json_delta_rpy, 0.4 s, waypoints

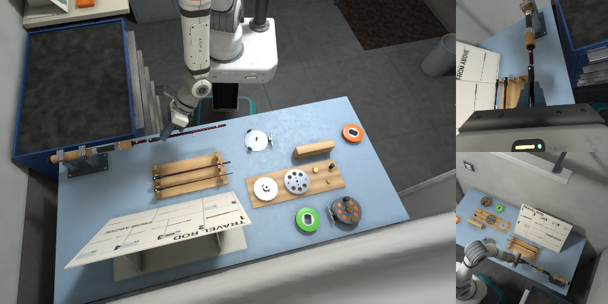R 473 -197 103, 44 -57 -70, -90 -23 -38, 8. Base. Camera 870 23 866, -41 0 -91, -1 100 1

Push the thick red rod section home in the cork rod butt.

{"arm": {"position": {"x": -1.6, "y": -0.8, "z": -1.4}, "rotation": {"roll": -0.1, "pitch": -0.2, "yaw": -0.1}, "grip": 0.00}, "base": {"forward": 0.1, "left": 0.0, "turn_left": 0.0}}
